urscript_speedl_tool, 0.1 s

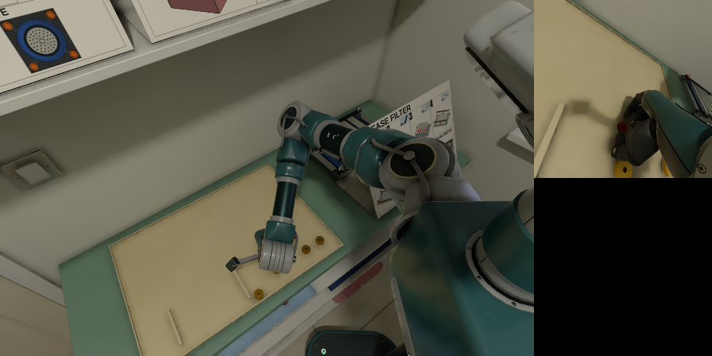R -60 793 377, 1 100 0, -23 0 97, 15, tips 17 26 106, 17 69 108, 7 44 74, -10 40 66, -21 39 60. Base. Camera 1649, -5 76 65, 100 7 0

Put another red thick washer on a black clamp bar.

speedl(in_tool([0.001, 0.000, 0.011, 0.00, 0.00, 0.00]), a=5)
rq_move(214)
set_thumb([0.000, 0.000, 0.000])
set_index([0.000, 0.000, 0.000])
set_middle([0.000, 0.000, 0.000])
set_ring([0.000, 0.000, 0.000])
set_little([0.000, 0.000, 0.000])
set_base([0.000, 0.000, 0.00])
